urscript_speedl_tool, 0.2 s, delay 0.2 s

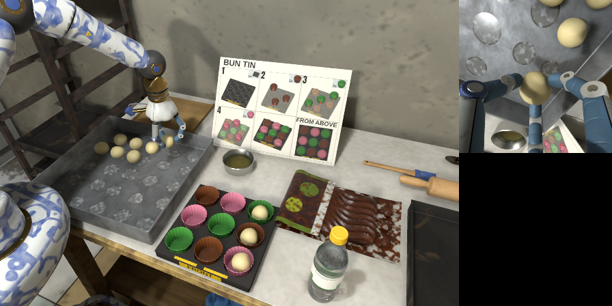R -214 612 804, 1 100 1, 36 -1 93, 39, tips 0 -27 146, 23 14 146, -24 14 146. Base. Camera 706, -2 64 77, 100 3 0

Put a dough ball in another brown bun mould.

speedl(in_tool([-0.159, -0.172, 0.000, 0.00, 0.00, 0.00]), a=5)
rq_move(191)
set_thumb([0.000, 0.000, 0.000])
set_index([0.000, 0.000, 0.000])
set_middle([0.000, 0.000, 0.000])
set_base([0.000, 0.000, 0.00])
